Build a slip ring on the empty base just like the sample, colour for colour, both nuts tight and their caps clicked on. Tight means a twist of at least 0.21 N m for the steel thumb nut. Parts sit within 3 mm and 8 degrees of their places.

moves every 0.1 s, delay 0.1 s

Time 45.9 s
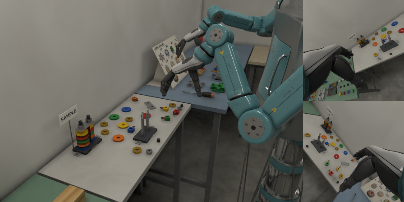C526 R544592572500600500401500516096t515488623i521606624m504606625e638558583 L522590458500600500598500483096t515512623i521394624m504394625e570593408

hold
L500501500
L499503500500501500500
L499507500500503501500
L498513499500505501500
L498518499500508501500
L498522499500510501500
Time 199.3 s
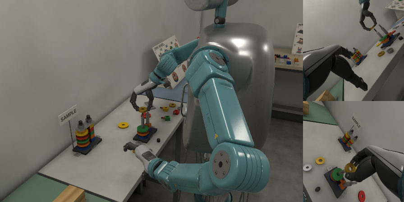C526 R486635516500600500400500503034t515521624i521569625m504569625e524599587 L482654446459577549549564441096t515512623i521394624m504394625e541588359

R498503500499500500500
R499505500
R500506500
R500506500
R500506500
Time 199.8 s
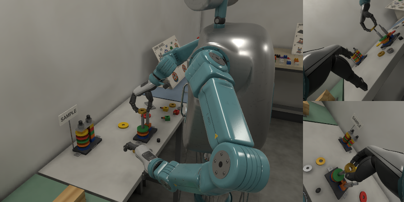C526 R486637516500600499400500503034t515521624i521569625m504569625e525599587 L482654446459577549549564441096t515512623i521394624m504394625e541588359

R500506500
R500505500
R500505500e500499501
R500505500
R500505500
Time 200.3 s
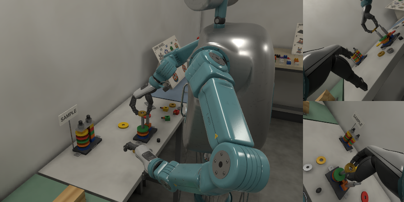C526 R486640516500600499400500503034t515521624i521569625m504569625e526600587 L482654446459577549549564441096t515512623i521394624m504394625e541588359

R500506500
R500506500
R500506500
R500506500t500509499m501498500
R500506500
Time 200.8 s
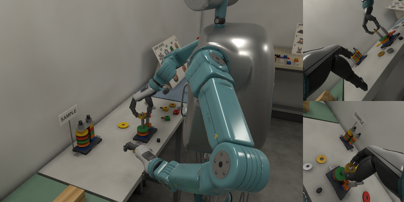C526 R485643516500600499400500503034t515521624i521569625m504569625e527601587 L482654446459577549549564441096t515512623i521394624m504394625e541588359

R500506500
R500506500
R500506501
R500506500
R500505500
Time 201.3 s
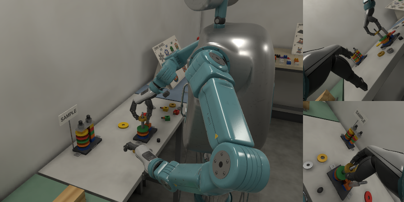C526 R486646516500600499400500503034t515520625i521569625m504569625e528603587 L482654446459577549549564441096t515512623i521394624m504394625e541588359

R500505500
R499506501
R499506500
R500506500
R500506500
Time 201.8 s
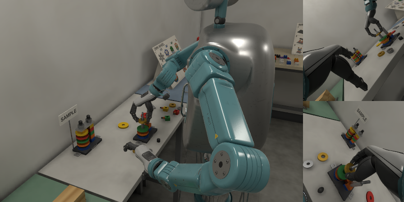C526 R486649516500600499400500503034t515520625i521569625m505569625e529604587 L482654446459577549549564441096t515512623i521394624m504394625e541588359

R500506501
R500506500
R500506500
R500506500
R500505500
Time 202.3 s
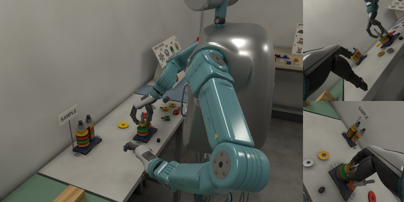C526 R486653516500600499400500503034t515520625i521569625m505569625e530605587 L482654446459577549549564441096t515512623i521394624m504394625e541588359

R500505500
R500505500e499499500
R499506500
hold
hold
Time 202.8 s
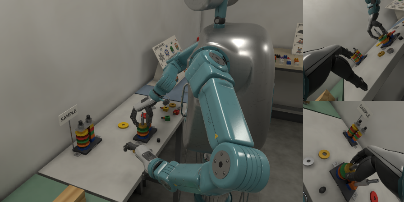C526 R486656516500600499400500503034t515520625i521569625m505569625e530606587 L482654446459577549549564441096t515512623i521394624m504394625e541588359

hold
Rt501506499i500497499m500499499
Rt500501500i500499500m500499500
Rt500499500i500501500m500501500
Rt500499500i500502500m500502500
R500501500t500499500i500502500m500503500
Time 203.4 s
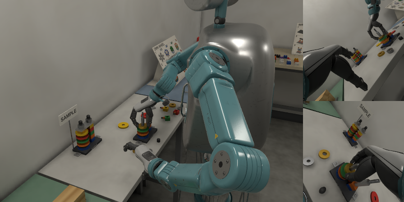C526 R485656516500600499400500503036t515519625i521569625m504569625e530606587 L482654446459577549549564441096t515512623i521394624m504394625e541588359

Rt500498500i500503500m500503500
Rt500494500i500508500m500508500
Rt500496500i500507500
Rt500499500
Rm500501500
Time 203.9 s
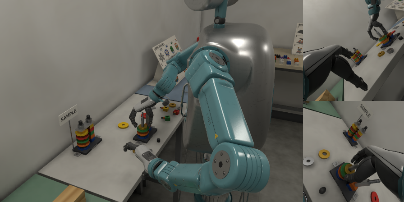C526 R485656516500600499400500503048t515514625i521577625m504577625e530606587 L482654446459577549549564441096t515512623i521394624m504394625e541588359

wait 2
R500495500
R500488500
R500480500
R499474501
R499467500e489485502
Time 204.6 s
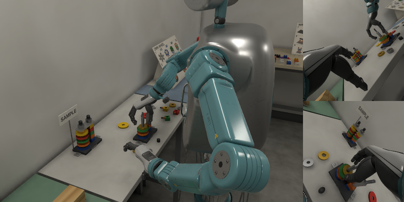C526 R485652516500600499400500503048t515515625i521578625m504578625e529605587 L482654446459577549549564441096t515512623i521394624m504394625e541588359

R500462501500501499500
R502464505500504499500
R506471510500508500500
R511484515500513500500
R514495518501517499500
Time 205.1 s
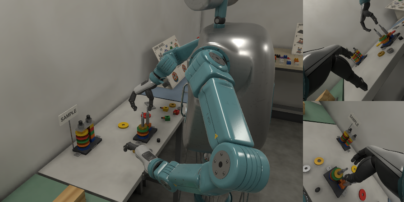C526 R486634518500600498400500509048t515515625i521578625m504578625e525598588 L482654446459577549549564441096t515512623i521394624m504394625e541588359

R514499519501519499500e503504500
R513499519501518500500t500501500e500496503
R512499519501518500500e493481507
R512500520501518499500t500502500i500499500e486466510
R512501520501518499500t500501500m500499500e485459509
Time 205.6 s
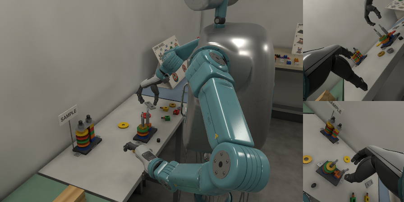C526 R493632528500600499408500539048t515516625i521578625m504578625e525596590 L482654446459577549549564441096t515512623i521394624m504394625e541588359

R512501520500518499500m499500500e487462506
R513503519500519499500i500499500m500499500e491469504
R513506519501519499500e494478502
R513508519501519499500t500505499i500497500m500498500e497484502
R514511519500519500500t500501500i500499500e499491503
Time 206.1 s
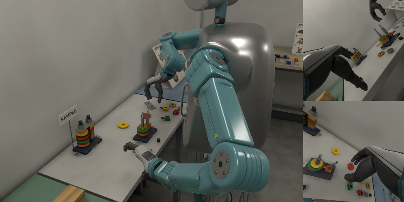C526 R500634538500600499426500567046t515516625i521577625m504578625e520579593 L482654446459577549549564441096t515512623i521394624m504394625e541588359

R514512518500518500500t500504500i500497500e501495503
R513511517500518499500t500499500i500499500e502497502
R514512516500518499500m500499500e503499503
R515513516501518500500t500499500e504503503
R515514517501518500500m500499500
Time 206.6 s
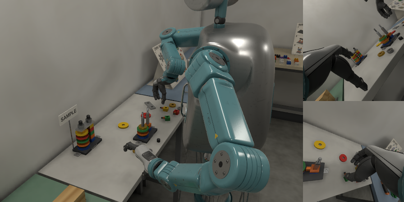C526 R507640548500600499453501588042t515519624i521574625m504576625e521576595 L482654446459577549549564441096t515512623i521394624m504394625e541588359

R515515517500518500500t500501500i500499500e511509508
R514519517500518499500i501500500m500499500
R512522515500516499500i501500500
R510526512500512500500i500501500e516521506
R507528508500508500500
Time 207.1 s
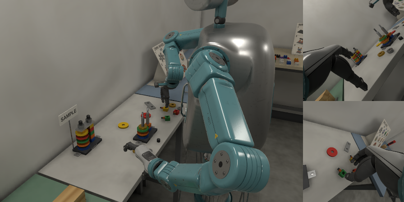C526 R514649556501600499483501599040t515519624i522574625m504574625e526582599 L482654446459577549549564441096t515512623i521394624m504394625e541588359

R504526504500504500500i499500500
R502521502
R501516500
R500512499
R500506499
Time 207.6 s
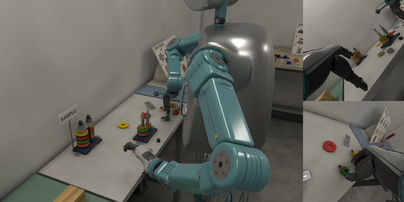C526 R516661559501600500490501600040t515519624i521574625m504574625e531590599 L482654446459577549549564441096t515512623i521394624m504394625e541588359

R500502500
hold
R500500500500501500500
hold
hold
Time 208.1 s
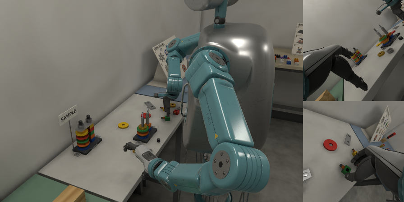C526 R516663559500600499491501600040t515519624i521574625m504574625e531591599 L482654446459577549549564441096t515512623i521394624m504394625e541588359

R501502500
R501505501
R501509502500501500500
R500510502
R499510502500501501500
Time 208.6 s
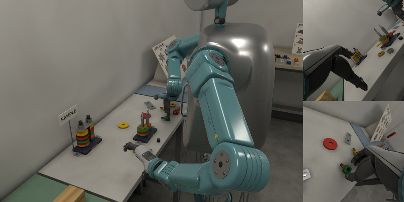C526 R517666559501600500492501600040t515519624i521574625m504574625e531592598 L482654446459577549549564441096t515512623i521394624m504394625e541588359

R499510501
R500509501
R500507500
hold
hold
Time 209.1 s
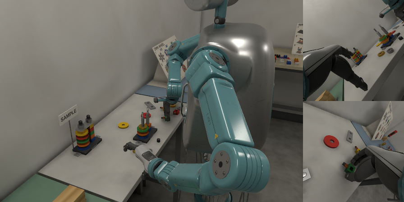C526 R517670560500600500492500600040t515519624i521574625m504574625e532594598 L482654446459577549549564441096t515512623i521394624m504394625e541588359

R500501500
hold
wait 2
Rt500505500i500495500m500495500
hold
Rt500505500i500495500m500495500
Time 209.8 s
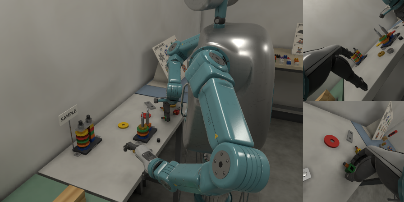C526 R517670560500600500492500600038t515520624i521573625m504573625e532594598 L482654446459577549549564441096t515512623i521394624m504394625e541588359

Rt500505500i500495500m500495500
Rt500504500i500495500m500495500
Rt500505500i500495500m500495500
Rt500505500i500495500m500495500
Rt500502499i500499499m500499499
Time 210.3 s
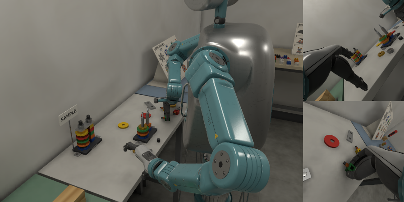C526 R517670560500600500492500600024t515527625i521565626m504565625e532594598 L482654446459577549549564441096t515512623i521394624m504394625e541588359

Rt500506498i500497499m500499499
Rt501511497i500495498m500498499
Rt501511497i500494498m500497499
Ri500493498
Rm500496499
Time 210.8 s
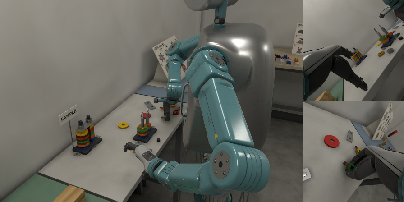C526 R517670560500600500492500600022t515528624i521565625m504565625e532594598 L482654446459577549549564441096t515512623i521394624m504394625e541588359

hold
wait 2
R500496500
R500491500
R499486499
R498482498500499500500
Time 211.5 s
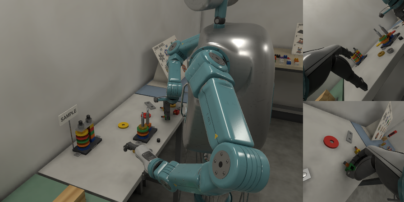C526 R517669560500600500492500600022t515528624i521565625m504565625e532593598 L482654446459577549549564441096t515512623i521394624m504394625e541588359

R496478497501495500500
R492476495501490500500
R487477493500486500500
R485478492500484499500
R484479492500482499500
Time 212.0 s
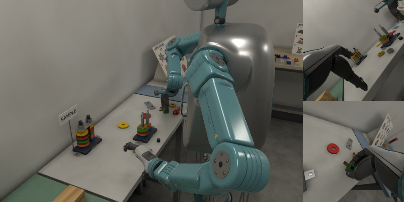C526 R513657557500600500480500598022t515528624i521565625m504565625e530588599 L482654446459577549549564441096t515512623i521394624m504394625e541588359

R484479492500481500500e490478500
R484479491500481500500
R484478490500481500500
R484477491500482500500
R484477492500482501500
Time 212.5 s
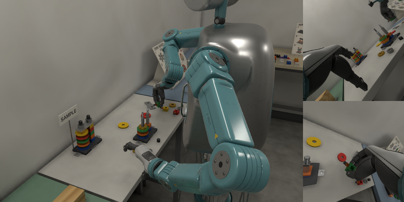C526 R505646553500600500448500586022t515528624i521565625m504565625e525577599 L482654446459577549549564441096t515512623i521394624m504394625e541588359

R484478491500481500500e498475502
R484479488500481500500
R486482483500482500500
R487487479500484500500
R489492474500485500500t500510498m501495498e486491486
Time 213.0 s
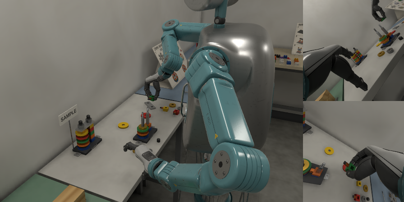C526 R497635547500600501423499564022t515528624i521565625m504565625e523566599 L482654446459577549549564441096t515512623i521394624m504394625e541588359

R491496471500486500500
R493500472500488500500
R494502475500491500500
R495502479500493501500
R496502483499494501500
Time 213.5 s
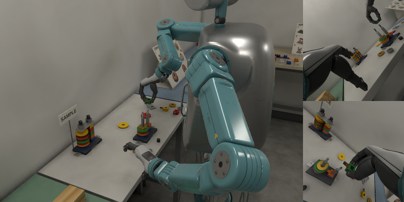C526 R492633533500600501410499544022t515528624i521564625m505565625e515564591 L482654446459577549549564441096t515512623i521394624m504394625e541588359

R498503489499496500500
R500504495500498500500e496499495
R500503498500499500500
hold
hold
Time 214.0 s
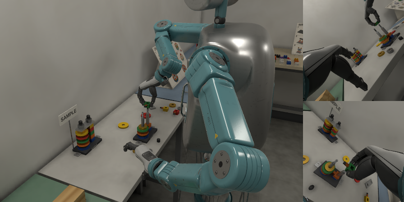C526 R491635527499600501408499538022t515528624i521564625m505565625e512565587 L482654446459577549549564441096t515512623i521394624m504394625e541588359

hold
hold
R500501501500501499500
R500502502
R500503502500502499500
R501504501
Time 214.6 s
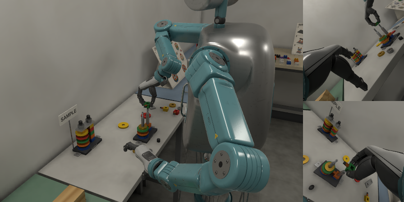C526 R491635528500600501408500539022t515528624i521564625m505565625e513565587 L482654446459577549549564441096t515512623i521394624m504394625e541588359

R500505500
R500505501
R499505501
R500506501
R500506500
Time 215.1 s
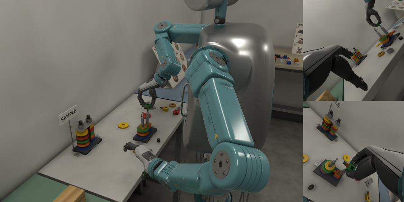C526 R491638528501600501408500540022t515528624i521564625m505565625e513567587 L482654446459577549549564441096t515512623i521394624m504394625e541588359

R500506500
R500506499
R501506499
R501506500
R500506500t502510497
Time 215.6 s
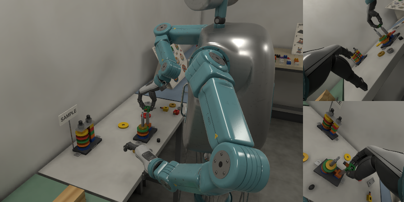C526 R491641528501600501408500540022t515528624i521564625m505565625e513569587 L482654446459577549549564441096t515512623i521394624m504394625e541588359

R500506500
R500506500
R500505500
R500506501
R500506501
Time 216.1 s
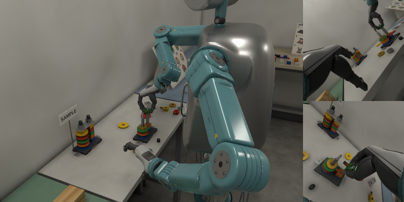C526 R491644528501600501408500540022t516528624i521564625m505564625e513572586 L482654446459577549549564441096t515512623i521394624m504394625e541588359

R500506501
R500506500
R500507500t499510498e498501498
R501506500
R500506500
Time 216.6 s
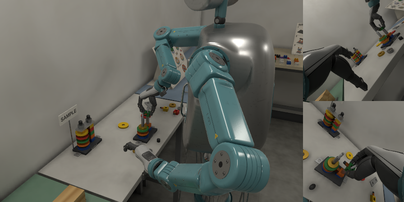C526 R491647528501600501408500540022t517528624i521564625m505564625e513573586 L482654446459577549549564441096t515512623i521394624m504394625e541588359

R500506500
R500506501
R500505501
R501506501
R501506501
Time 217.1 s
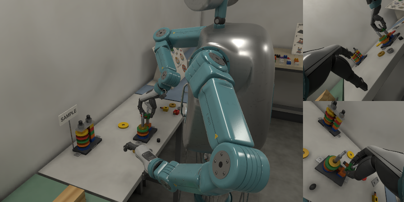C526 R491650528501600501408500540022t516528624i521564625m505564625e513575585 L482654446459577549549564441096t515512623i521394624m504394625e541588359

R500506501
R499506501
R500506500
R500506500
R500505500
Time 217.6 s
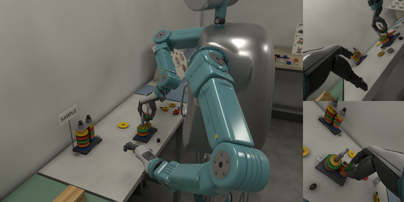C526 R491653528501600501408500540022t516527624i521564625m505564625e513577585 L482654446459577549549564441096t515512623i521394624m504394625e541588359

R500505500
R500504500
hold
R500501500
hold
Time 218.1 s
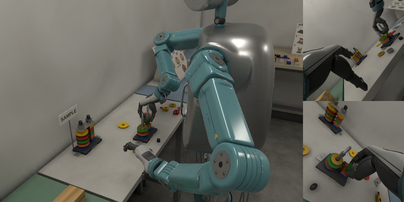C526 R491655528501600501408500540022t516527624i521564625m505564625e513579585 L482654446459577549549564441096t515512623i521394624m504394625e541588359

hold
Rt500508498i500496499m500497499
Rt500503500i500499500m500499500
Rt500499500i500501500m500501500
Rt500499500i500501500m500501500
Rt500498500i500502500m500502500
Rt500498500i500502500m500503500
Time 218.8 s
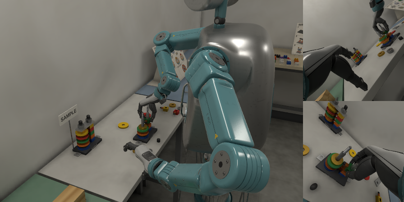C526 R491655528501600501408500540025t516526625i521566625m505566625e513579585 L482654446459577549549564441096t515512623i521394624m504394625e541588359

Rt500495500i500505500m500506500
Rt500496500i500505500
Ri500504500
hold
Ri500501500
Rm499501500
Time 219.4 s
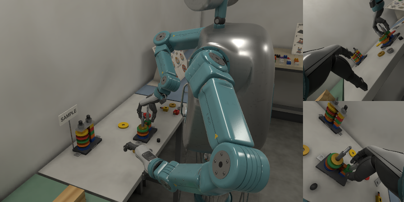C526 R491655528501600501408500540036t516521625i521572625m504572625e513579585 L482654446459577549549564441096t515512623i521394624m504394625e541588359

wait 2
R500495500
R499489500
R499480500e498485502
R500473501
R501466501
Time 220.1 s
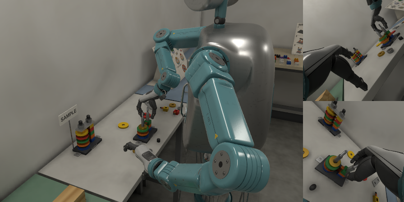C526 R491649528501600501408500540037t516521625i521572625m504573625e513576585 L482654446459577549549564441096t515512623i521394624m504394625e541588359

R500461503i500501500e502474508
R499465513500499500500
R498475523500497500500t500498500i500503500m500502500
R498490533500496500500t500497500i500503500m500503500
R498503538499496500500i500502500e536491535
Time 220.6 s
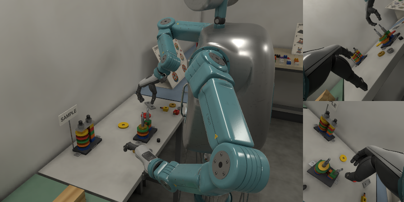C526 R491633535500600501407500538039t515520625i521574625m504574625e517563593 L482654446459577549549564441096t515512623i521394624m504394625e541588359

R499515540499496500500t500495500i500504500m500505500
R498521539500496500500t500498500i500502500m500502500
R498526539500496500500t500494500i500506500m500506500
R497527537500497500500t500498500i500502500m500501500
R498529533500497500500t500493500i500506500m500506500e533519515
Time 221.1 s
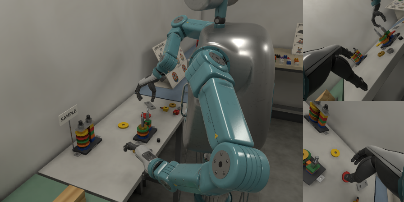C526 R490643556501600500405501531050t515514625i521580625m504580626e536563609 L482654446459577549549564441096t515512623i521394624m504394625e541588359

R498531528500497500500t500498500i500501500m500501500
R499532522t500493500i500506500m500507500
R499530515500499501500i500505500
R499527509
R500523505
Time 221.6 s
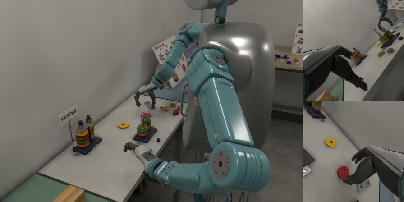C526 R489659567500600500404500527064t515507625i521586625m504587626e547572613 L482654446459577549549564441096t515512623i521394624m504394625e541588359

R501517502
R501511501
R500506500
hold
hold
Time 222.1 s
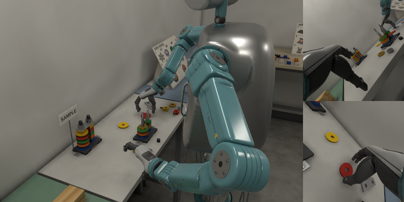C526 R489665568500600500404500527066t515506625i521587625m504587625e547577613 L482654446459577549549564441096t515512623i521394624m504394625e541588359

hold
R500500500
R499502500
R499504500500499500500
R499505500e501507500
R499506500
R499506500
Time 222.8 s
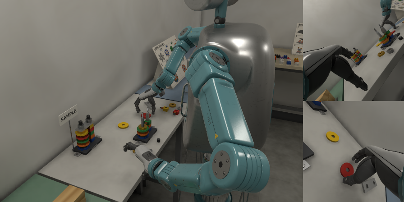C526 R488667568500600500404500527066t515506625i521587625m504587625e547578612 L482654446459577549549564441096t515512623i521394624m504394625e541588359

R499505500501500501500
R500506500
R500506500
R499505500
R500503500
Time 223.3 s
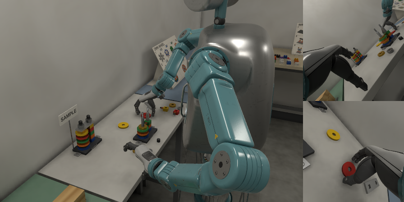C526 R488670568499600501404499527066t515506625i521587625m504587625e546581612 L482654446459577549549564441096t515512623i521394624m504394625e541588359

R500502500
hold
R499502501
hold
R500502500
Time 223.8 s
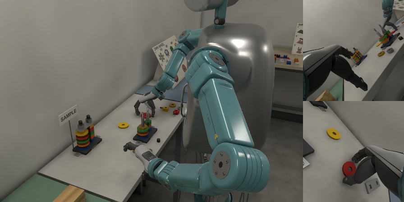C526 R488671569499600501404499527066t515506625i521587625m504587625e546581611 L482654446459577549549564441096t515512623i521394624m504394625e541588359

R501500500
hold
R500500500
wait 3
Rt500504500i500495500m500495500
Rt500505500
Ri500495500m500495500
Rt500504500i500495500m500495500
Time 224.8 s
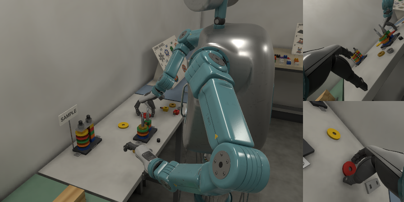C526 R488671568499600501404499527059t515509625i521583625m504583626e546581611 L482654446459577549549564441096t515512623i521394624m504394625e541588359

Rt500504500i500495500m500495500
Rt500504500i500495500m500495500
Rt500504500i500495500m500494500
Rt500499500i500498500m500494500
Ri500501500m500494500
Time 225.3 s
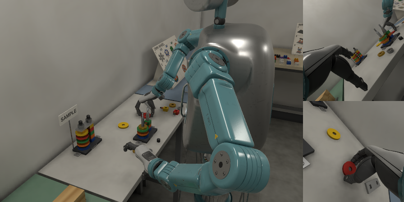C526 R488671568499600501404499527050t515512625i521577625m504576626e546581611 L482654446459577549549564441096t515512623i521394624m504394625e541588359

R501501500t500504500i500498500m500500499
Rt500507499
Rt500506499i500497499
Rm501499500
R499501500i499497500m501498500
Rt500505500
